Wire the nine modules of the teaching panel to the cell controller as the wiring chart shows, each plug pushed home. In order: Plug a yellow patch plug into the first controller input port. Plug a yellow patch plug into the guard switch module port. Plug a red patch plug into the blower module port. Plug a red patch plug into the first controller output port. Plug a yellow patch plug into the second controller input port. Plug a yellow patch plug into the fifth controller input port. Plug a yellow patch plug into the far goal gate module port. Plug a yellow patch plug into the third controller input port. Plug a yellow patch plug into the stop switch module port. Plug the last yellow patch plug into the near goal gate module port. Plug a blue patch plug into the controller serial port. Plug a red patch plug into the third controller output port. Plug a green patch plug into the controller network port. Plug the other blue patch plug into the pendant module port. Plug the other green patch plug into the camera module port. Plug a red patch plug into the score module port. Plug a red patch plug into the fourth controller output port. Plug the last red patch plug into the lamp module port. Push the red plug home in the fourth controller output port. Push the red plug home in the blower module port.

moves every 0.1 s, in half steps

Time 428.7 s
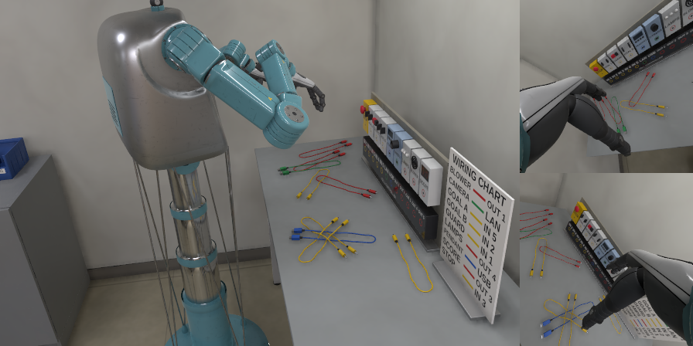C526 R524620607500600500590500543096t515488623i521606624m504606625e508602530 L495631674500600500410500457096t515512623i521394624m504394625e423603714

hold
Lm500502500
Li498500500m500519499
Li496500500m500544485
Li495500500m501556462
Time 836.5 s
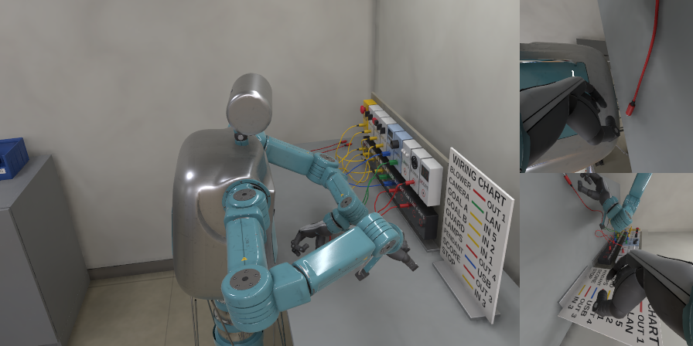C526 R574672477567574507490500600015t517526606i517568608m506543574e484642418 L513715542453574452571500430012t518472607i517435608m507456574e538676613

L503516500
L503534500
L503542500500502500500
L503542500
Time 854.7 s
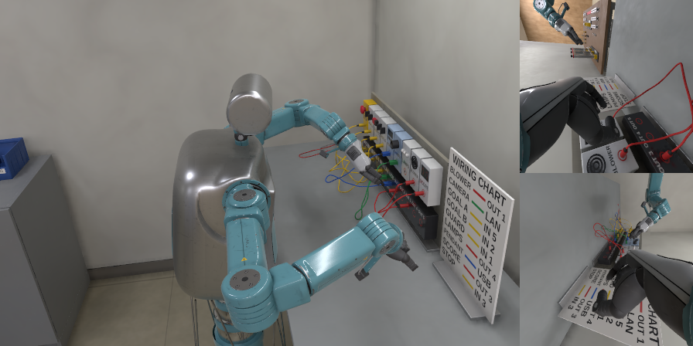C526 R574672478567574507490500600015t517526606i517568608m506543574e484642418 L578672579567574506491500600012t518472606i517434608m506457574e523643668

B498517500
L500500506 B496526500
B495534500
B494542500
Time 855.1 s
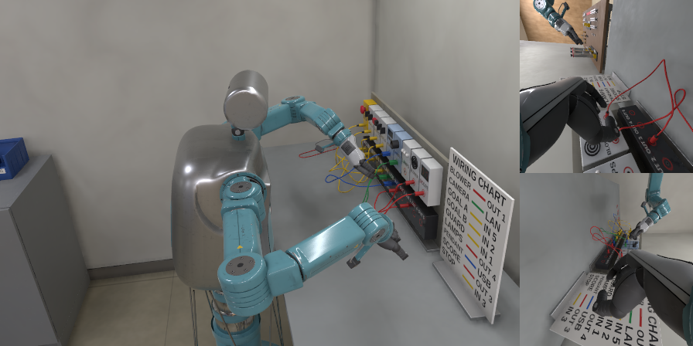C526 R571672490567574507490500600015t517526606i517568608m506543574e482642429 L575672592567574506491500600012t518472606i517434608m506457574e520643678

B493549500
B492555500
B492559500
B491563500
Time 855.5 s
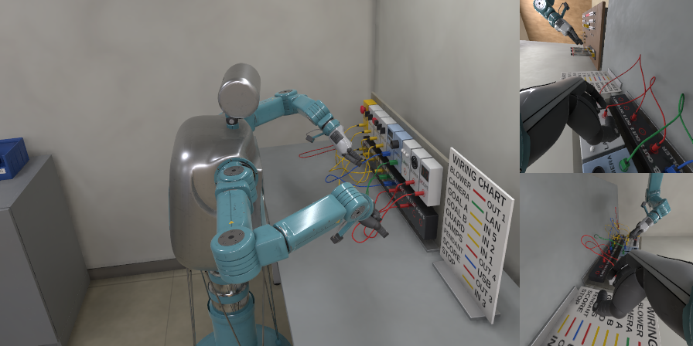C526 R565672515567574507490500600015t517526606i517568608m506543574e476642452 L569672616567574506491500600012t518472606i517434608m506457574e515643702

B491566500
B491567500
B490567500
B490566500
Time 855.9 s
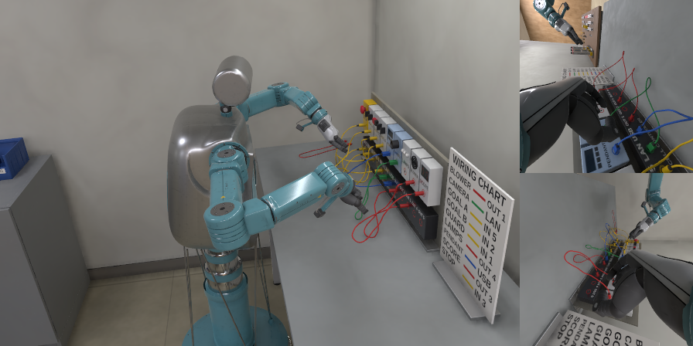C526 R558672544567574507490500600015t517526606i517568608m506543574e469642481 L562672646567574506491500600012t518472606i517434608m506457574e508643731

B491564500
B492560500
B492556500
L500500497 B493550500
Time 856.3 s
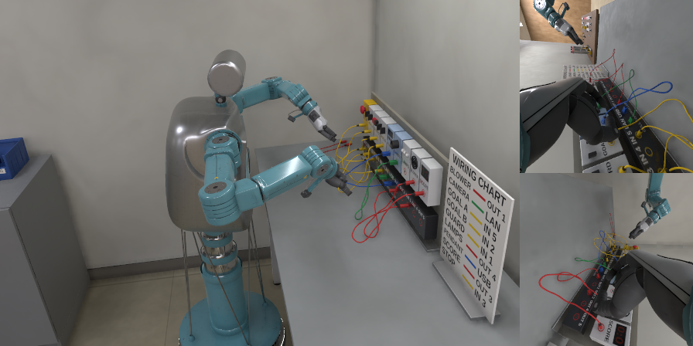C526 R552672570567574507490500600015t517526606i517568608m506543574e463642508 L556672672567574506491500600012t518472606i517434608m506457574e502643758

B494544500
B495537500
B496529500
B497520500
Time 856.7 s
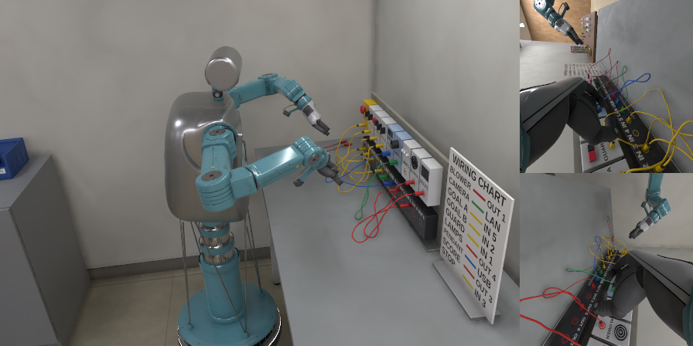C526 R549672585567574506490500600015t517526606i517568608m506543574e459642525 L552672687567574506491500600012t518472606i517434608m506457574e498643775

B498511500
hold
hold
hold
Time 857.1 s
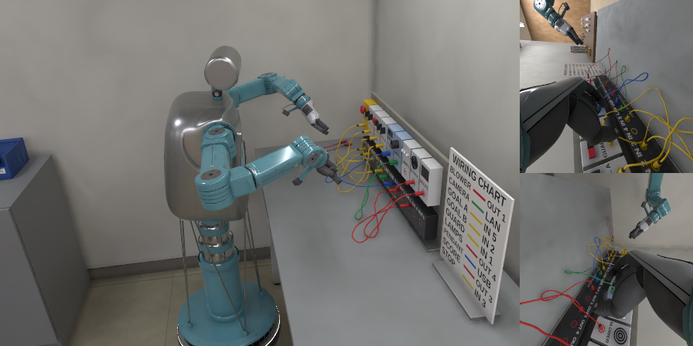C526 R548672586567574507490500600015t517526606i517568608m506543574e458642528 L552672688567574506491500600012t518472606i517434608m506457574e497643777

hold
hold
L505506518500498500500
L512512536500496500500
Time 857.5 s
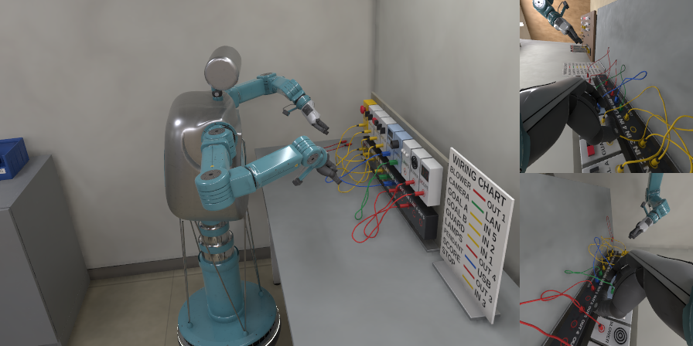C526 R548672586567574507490500600015t517526606i517568608m506543574e459642527 L553673691567574507490500600012t518472606i517434608m506457574e496643778

L518518559500494500500
L523524577500494500500
L526528588500492500500e446506540
L529528591500490500500e447502535
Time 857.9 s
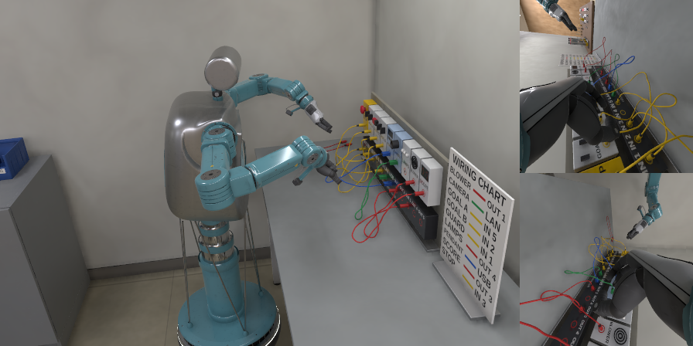C526 R548672587567574507490500600015t517526606i517568608m506543574e459642528 L558678708566574510485500599012t518472606i517434608m506457574e487645786

L531528593500490500500e450504530
L529530594500492500500
L528530596500492500500
L529530594500490500500
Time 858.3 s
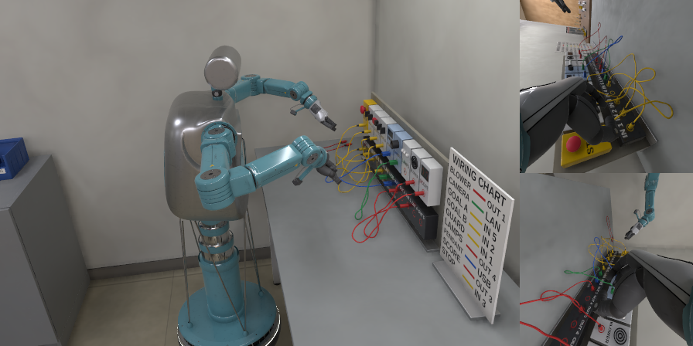C526 R548672587567574507490500600015t517526606i517568608m506543574e458642528 L564684728565574514479500598012t518472606i517434608m506457574e477646791

L529530594501490499500
L529530594501490499500
L529528594500490500500
L529528594500492500500
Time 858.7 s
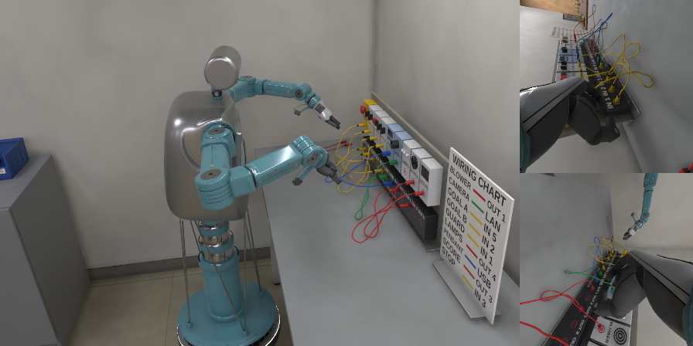C526 R548672587567574507490500600015t517526606i517568608m506543574e458642528 L571691748564574518472501596012t518472606i517434608m506457574e471648794

L529528594500492500500
L529530594500490500500
L529530594501490501500e506506497
L531528593503490500500
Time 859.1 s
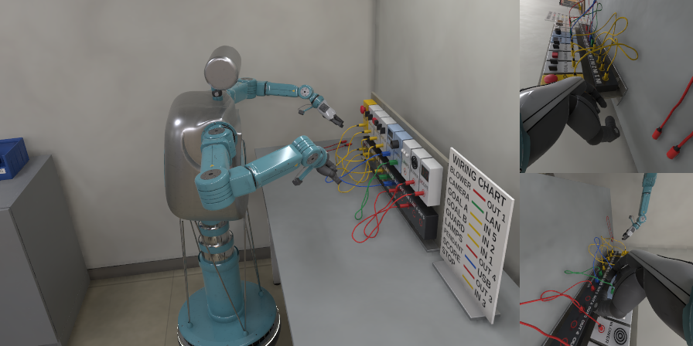C526 R548672587567574507490500600015t517526606i517568608m506543574e458642528 L577697769563575523466500594012t518472606i517434608m506457574e471650793

L529530591501492499500
L528536590500492500500
L523548580500492500500
L520560563501492499500
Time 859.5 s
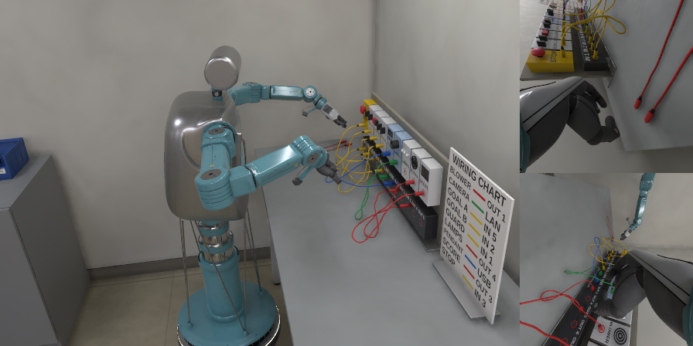C526 R548672587567574507490500600015t517526606i517568608m506543574e458642528 L582706787561575526460501592012t518472606i517434608m506457574e476655791

L512562539
L506552520
L502530507
L501512501
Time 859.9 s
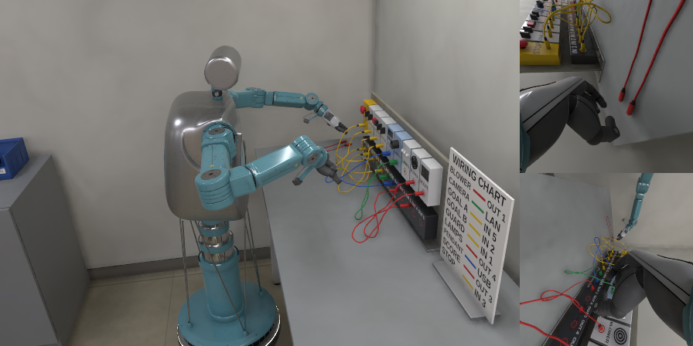C526 R548672587567574507490500600015t517526606i517568608m506543574e458642528 L584715791561574527459500591012t518472606i517434608m506457574e479661788

L500502500
hold
hold
hold
L500518500
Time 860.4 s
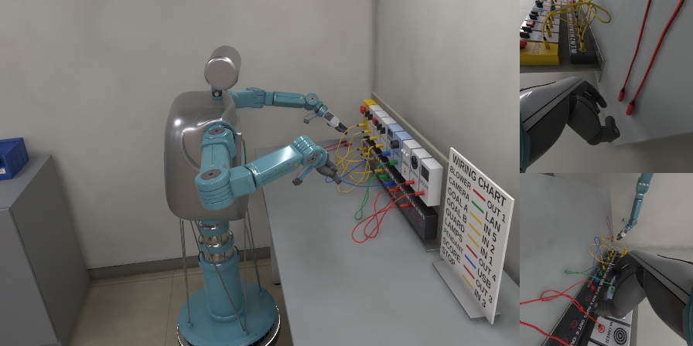C526 R548672587567574507490500600015t517526606i517568608m506543574e458642528 L584715791561574527459500591012t518472606i517434608m506457574e479661787

L499534499500498500500
L500542497
L500538500
L499532501
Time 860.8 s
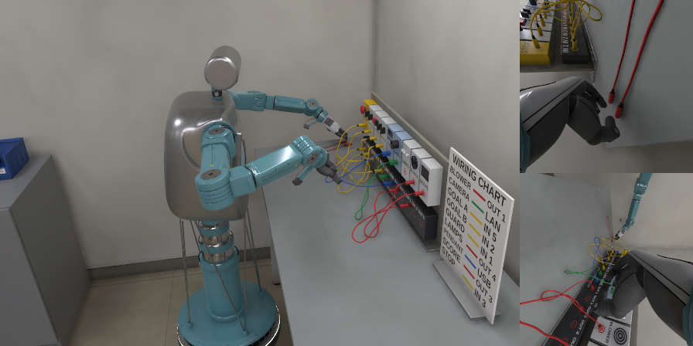C526 R548672587567574507490500600015t517526606i517568608m506543574e458642528 L584723791561574528458500591012t518472606i517434608m506457574e480665786

L497524503
L497516506
L496508510
L496506510
